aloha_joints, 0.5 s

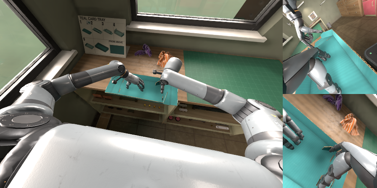R joints 46 42 -63 107 46 -83 69, 515 -69 862, -38 -1 -93, 93 0 -38, 70, tips 17 -13 122, 29 104 124, 6 44 75, -13 40 67. L joints 35 56 -52 102 92 -54 -52, 500 129 817, -1 -3 -100, -5 100 -3, 96, tips 17 10 122, 29 -106 123, 6 -107 125, -18 -107 121. Torso joints 684. Base. Head 10 60. Camera 111 10 1422, 49 9 -86, 17 -98 0
[0.607, 0.970, -0.916, 1.781, 1.605, -0.951, -0.901, 1.00, 0.017, 0.010, 0.122, 0.029, -0.106, 0.123, 0.006, -0.107, 0.125, -0.018, -0.107, 0.121, 0.802, 0.740, -1.102, 1.872, 0.797, -1.452, 1.206, 0.73, 0.017, -0.013, 0.122, 0.029, 0.104, 0.124, 0.006, 0.044, 0.075, -0.013, 0.040, 0.067, 0.684, 0.000, 0.000, 0.000, 0.175, 1.048]

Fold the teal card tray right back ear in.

[0.607, 0.943, -0.942, 1.728, 1.604, -0.969, -0.928, 0.89, 0.015, 0.008, 0.122, 0.029, -0.106, 0.123, 0.006, -0.096, 0.127, -0.018, -0.107, 0.121, 0.800, 0.754, -1.103, 1.881, 0.804, -1.449, 1.203, 0.72, 0.017, -0.013, 0.122, 0.029, 0.102, 0.124, 0.006, 0.044, 0.075, -0.013, 0.040, 0.067, 0.684, 0.000, 0.000, 0.000, 0.172, 1.046]
